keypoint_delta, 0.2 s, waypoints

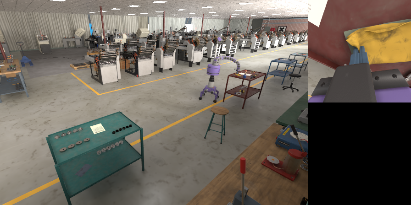R 2350 1234 4488, 0 100 1, -2 1 -100, 5. Base. Camera 1256, 0 43 90, 100 0 0

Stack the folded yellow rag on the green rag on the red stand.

R500500499501500526500500477 B500500500
